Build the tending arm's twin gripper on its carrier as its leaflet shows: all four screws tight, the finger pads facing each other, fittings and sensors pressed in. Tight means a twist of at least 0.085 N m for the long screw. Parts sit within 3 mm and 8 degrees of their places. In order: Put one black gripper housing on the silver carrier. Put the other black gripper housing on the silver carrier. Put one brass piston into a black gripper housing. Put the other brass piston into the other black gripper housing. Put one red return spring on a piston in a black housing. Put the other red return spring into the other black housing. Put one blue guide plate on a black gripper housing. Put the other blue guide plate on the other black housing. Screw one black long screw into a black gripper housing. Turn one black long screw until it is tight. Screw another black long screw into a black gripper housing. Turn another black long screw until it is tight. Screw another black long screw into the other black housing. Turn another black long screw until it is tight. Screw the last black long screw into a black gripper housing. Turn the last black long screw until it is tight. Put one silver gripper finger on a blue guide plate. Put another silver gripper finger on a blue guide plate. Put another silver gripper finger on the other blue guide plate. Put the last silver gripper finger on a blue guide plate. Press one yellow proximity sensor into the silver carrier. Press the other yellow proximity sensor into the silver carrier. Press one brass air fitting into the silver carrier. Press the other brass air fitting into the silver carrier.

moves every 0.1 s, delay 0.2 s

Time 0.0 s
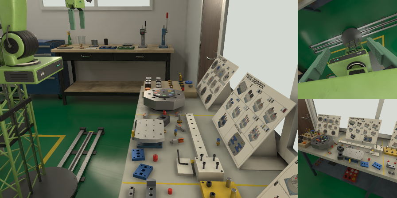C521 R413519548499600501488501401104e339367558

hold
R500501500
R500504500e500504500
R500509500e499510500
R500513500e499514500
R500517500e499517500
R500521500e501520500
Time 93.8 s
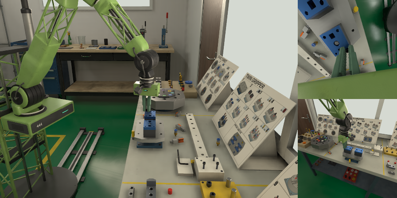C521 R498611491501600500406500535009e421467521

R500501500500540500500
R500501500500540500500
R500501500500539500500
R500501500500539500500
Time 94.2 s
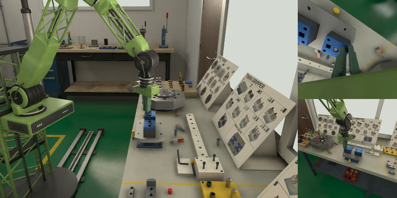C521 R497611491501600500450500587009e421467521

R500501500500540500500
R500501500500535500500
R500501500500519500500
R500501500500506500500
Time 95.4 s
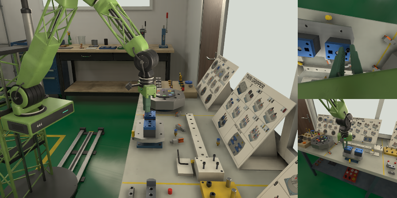C521 R497611491501600499448501586015e421467521

R500500500500459500500
R500500500500459500500
R500500500500459500500
R500500500500459500500
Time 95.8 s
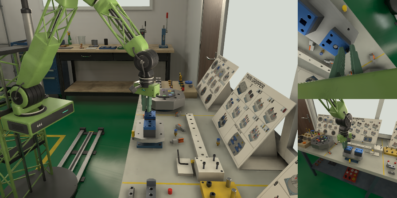C521 R497611491501600500408501539015e421467521

R500500500500460500500
R500500499500461500500
R500500500500461500500
R501500500500461501500
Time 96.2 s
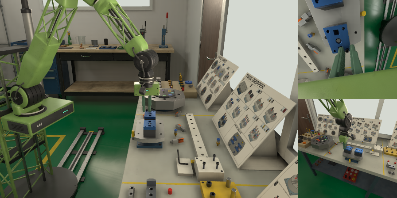C521 R498611491501600501404501471015e421467521

R500500500500461500500
R500500500500461500500
R500499500500462500500
R501500500500462500500
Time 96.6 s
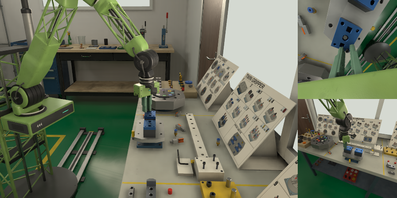C521 R499611492501600501432501427015e421467521

R500500500500461500500
R499500500500461500500
R500500500500461500500
R500500500500461500500
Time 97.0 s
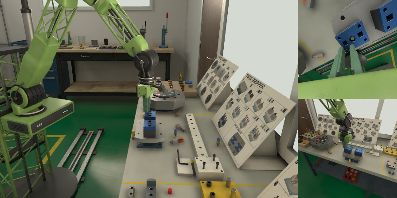C521 R499611493500600501492501400015e421467521

R500500500500461500500
R500500500500461500500
R500500500500461500500
R500500501500461500500
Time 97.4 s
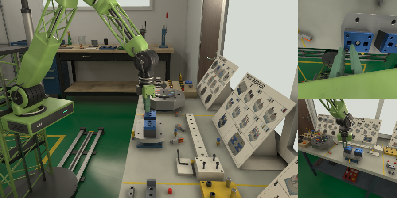C521 R499611493499600501550501413015e421467521

R500500500500461500500
R500500500500461500500
R500500500500461500500
R500500500500461500500
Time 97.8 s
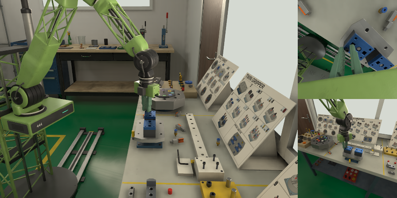C521 R498611494499600500590501456015e421467521

R500500500500460500500
R500500500500459500500
R500500500500459500500
R500500500500459500500
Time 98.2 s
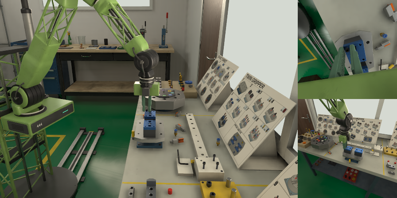C521 R497611494499600500599501517015e421467521

R500500500500459499500
R500500500500459499500
R500500500500463500500
R500500500500479500500
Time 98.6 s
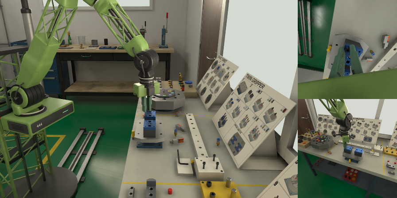C521 R496611493500600499575501566015e421467521

R500500500500493500500
hold
hold
R500501501500518500485
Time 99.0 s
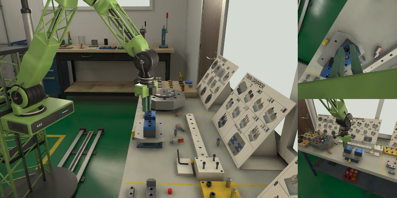C521 R496611493500600499561501580015e421467521

R500501501500536500500
R500501501500541500500
R500500500500541500500
R500500500500541500500
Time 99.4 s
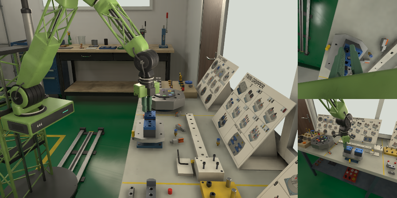C521 R496612494500600499588501547015e421467521

R500500500500541500500
R500500500500540500500
R500500500500539500500
R500500500500539500500
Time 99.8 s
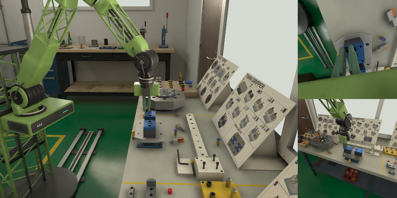C521 R497612494499600500599501487009e421467521

R500500500500539500500
R500500500500539500500
R500500500500539500500
R500500500500539500500
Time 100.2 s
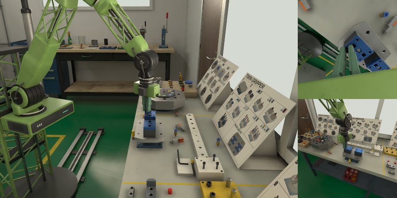C521 R498612494499600500569501428008e421467521

R500500500500539500500
R499500500500539500500
R499500500500539500500
R499500500500539500500
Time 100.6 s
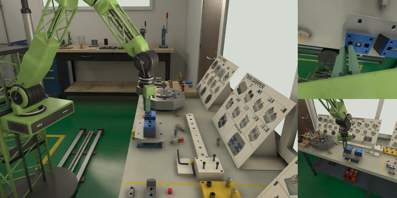C521 R499612493500600500524501403008e421467521

R499500501500539500500
R499500501500539500500
R499500500500539500500
R499500500500539500500
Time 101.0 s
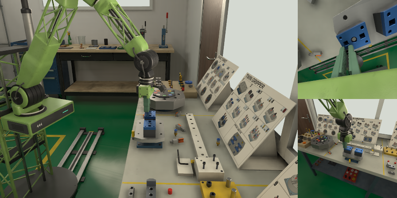C521 R499612492500600501458501409008e421467521

R499500501500539500500
R499500501500538500500
R499500501500538500500
R499500501500539500500
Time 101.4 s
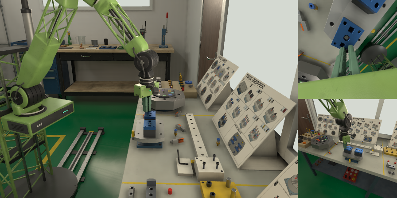C521 R499612491501600500414501449008e421467521

R500499501500539500500
R500499501501539500500
R500499501500540500500
R500500501500541500500
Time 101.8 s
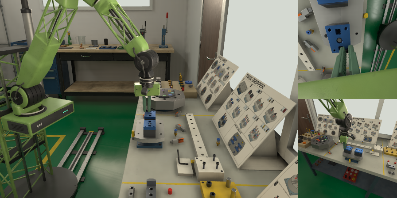C521 R498612491501600500400501507008e421467521

R500500501500541500500
R500500501500541500500
R501500501500541499500
R501500501500541499500
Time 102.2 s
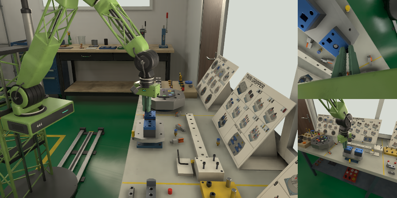C521 R497612491500600500419501558008e421467521

R501500501500540500500
R500499501500540500500
R501499501500541500500
R501500501500539500500
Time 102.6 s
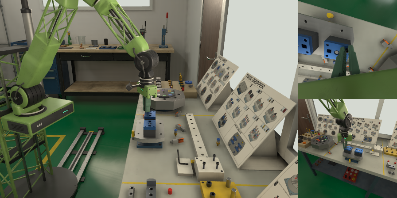C521 R496612491500600499468501595008e421467521

R501500501500524499500
hold
hold
R501499500500483500514
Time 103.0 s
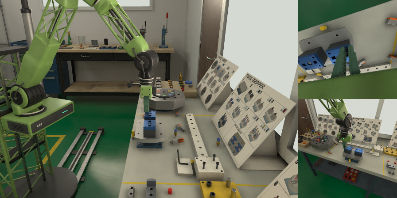C521 R496612492500600499504501600008e421467521

R501498500500466500507
R500498500500461500500
R500499500500461500500
R500500500500460500500
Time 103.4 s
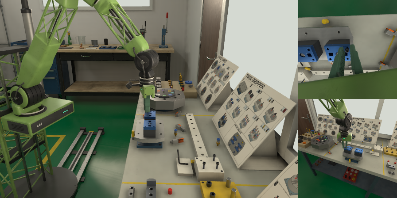C521 R496611491501600499458501591016e421467521

R500500500501459500500
R500500499501460500500
R500501499500461500500
R500500500500460500500
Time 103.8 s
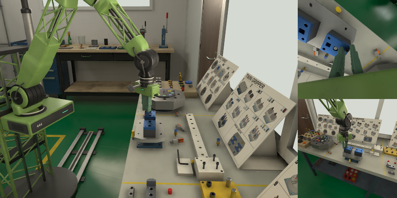C521 R497611491501600500417501556016e421467521

R500500501500459500500
R500500500500460500500
R500500500500461500500
R500500500500461500500
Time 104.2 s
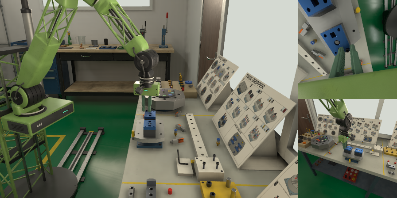C521 R498611491501600501400501491016e421467521

R500500500500461500500
R500500500500461500500
R500500500500461500500
R500500500500461500500
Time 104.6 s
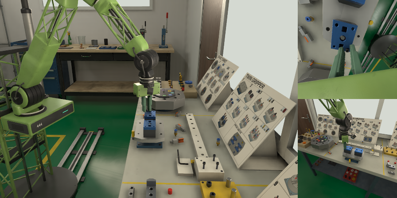C521 R499611492500600501418501442016e421467521

R500500500500461500500
R500500500500461500500
R501500500500461500500
R501500500500461500500
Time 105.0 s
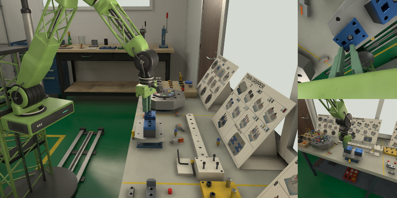C521 R499611493500600501473501404016e421467521

R500500500500461500500
R499499500500461500500
R499499500500461500500
R500500500500461500500
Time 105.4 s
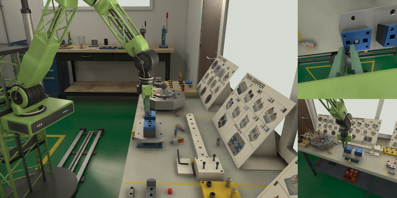C521 R499611493499600501532501405016e421467521

R500501500500461500500
R500500500500461500500
R500500500500461500500
R500500500500461500500
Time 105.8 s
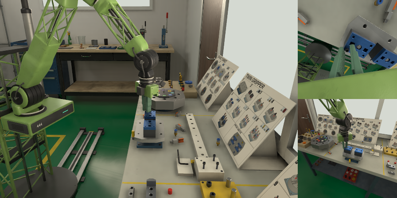C521 R498611494499600500580501440016e421467521

R500500500500461500500
R500500500500461500500
R500500500500461500500
R500500500500461500500
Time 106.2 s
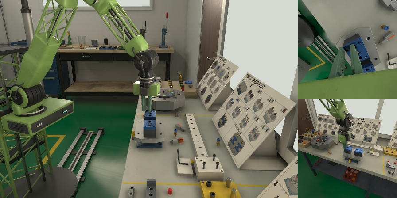C521 R497611494499600500600501496016e421467521

R500500500500461500500
R500500500500461500500
R500500501500461500500
R500500501500461500500
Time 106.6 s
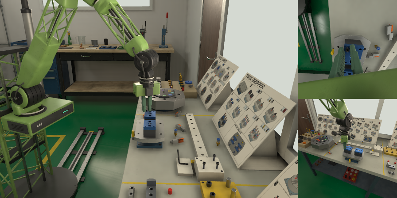C521 R496611493499600499589501546016e421467521

R500500500500469500500
R500500499500485499500
R500500500500496499500
hold
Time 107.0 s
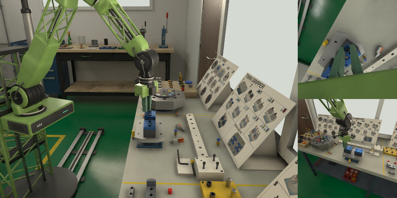C521 R496611493500600499561501579016e421467521

hold
R501500500500517500484
R501501501500534500500
R500501501500540501500
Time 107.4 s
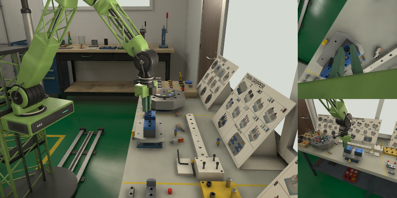C521 R496611493500600499574501568010e421467521

R500501501500540500500
R500501501500540500500
R500501501500540500500
R501501501500540500500
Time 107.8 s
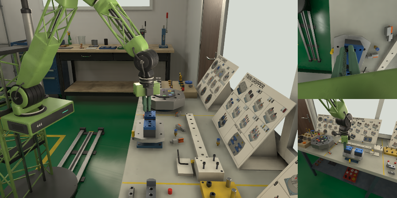C521 R497611494499600499598501521008e421467521

R501501501501539500500
R501500501501539500500
R501500501500539500500
R501500501500539500500
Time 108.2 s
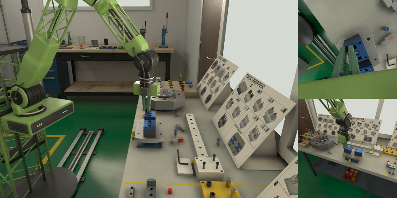C521 R498611494499600500589501455008e421467521

R501501501500539500500
R501501501500540500500
R501501501500540499500
R501501501500539499500
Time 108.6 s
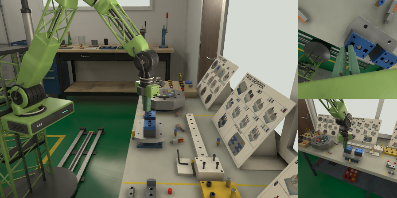C521 R499611494499600500548501412008e421467521

R501501500500539500500
R501501500500539500500
R501501500500539500500
R501501500500539500500
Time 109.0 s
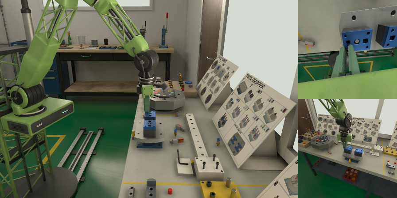C521 R499611493499600501498501400008e421467521

R501501500500540499500
R501501500500540499500
R501501500500539500500
R501501500500539500500
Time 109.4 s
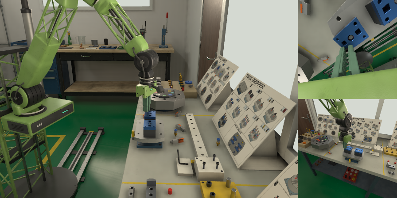C521 R499611492500600501441501419008e421467521

R501501500500540500500
R501501500500541500500
R501501500500541499500
R501500500500541500500
